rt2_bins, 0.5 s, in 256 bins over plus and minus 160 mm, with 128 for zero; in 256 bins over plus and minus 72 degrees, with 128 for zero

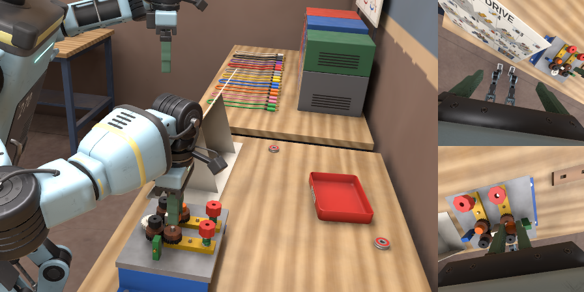R 449 -330 156, 0 0 -100, -29 -96 0, 21. L 433 5 369, 0 0 -100, 0 -100 0, 110. Base. Camera 426 -1023 654, 13 89 -45, 99 -12 6

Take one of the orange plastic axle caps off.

0 137 99 89 128 128 128 254 128 128 128 128 128 128 0 128 128 128
